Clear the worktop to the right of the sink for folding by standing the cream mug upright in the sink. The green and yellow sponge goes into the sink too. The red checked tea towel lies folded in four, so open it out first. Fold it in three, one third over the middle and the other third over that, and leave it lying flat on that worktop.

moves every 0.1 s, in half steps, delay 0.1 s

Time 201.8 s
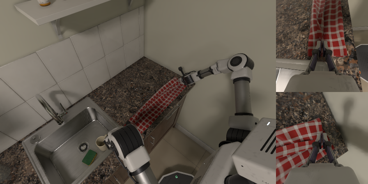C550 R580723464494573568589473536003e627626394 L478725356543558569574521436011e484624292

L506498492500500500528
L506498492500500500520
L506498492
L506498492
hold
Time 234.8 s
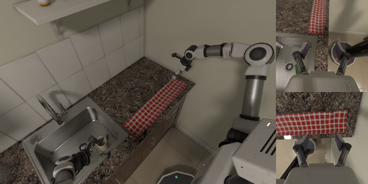C550 R561681436481597518568500573080e625600375 L453683311554558561576497435080e463598235

hold
hold
hold
hold
hold
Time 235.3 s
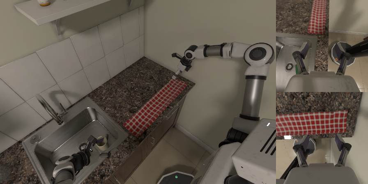C550 R561681436481597518568500573080e625600375 L453683311554558561576497435080e463598235

done
